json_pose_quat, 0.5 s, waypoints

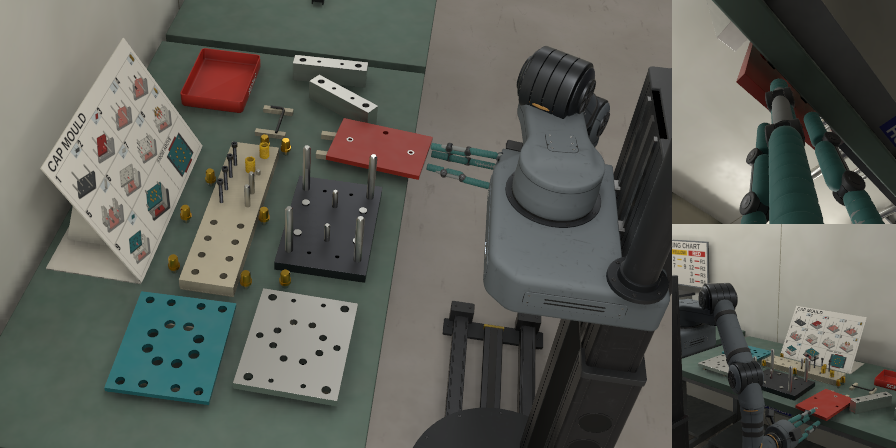R 247 -443 13, 99 -13 1, 1 0 -100, 38. Base. Camera 278 1133 1304, 8 -71 -70, -99 -15 4
{"arm": {"position": [0.247, -0.443, 0.013], "rotation": [0.466, -0.464, 0.530, -0.534], "gripper": 0.038}, "base": [0.000, 0.000, 0.000]}

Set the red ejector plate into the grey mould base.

{"arm": {"position": [0.279, -0.449, 0.013], "rotation": [0.466, -0.464, 0.531, -0.534], "gripper": 0.026}}
